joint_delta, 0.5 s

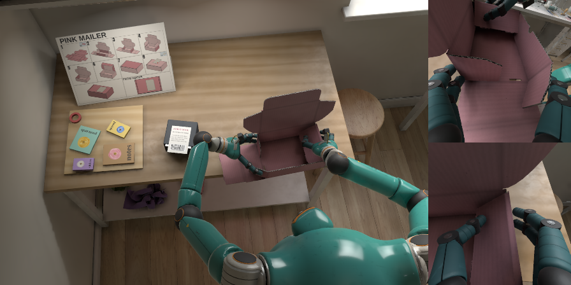R joints 41 35 -47 109 7 -75 150, 546 -117 862, 76 6 -64, 7 -100 0, 45, tips 0 -32 145, 12 30 147, -12 30 147. L joints 45 35 -27 64 106 -79 15, 503 112 847, -9 -86 -50, -99 1 16, 126, tips 0 86 138, 12 -79 142, -12 -71 147. Torso joints 487. Base. Camera -128 297 2286, 44 -2 -90, -9 -100 -3

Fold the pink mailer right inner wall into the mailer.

R493500495488487508497491t500500500i500490500m500490500 L501499500498500499500500t500493505i500505503m500504501 B500500500
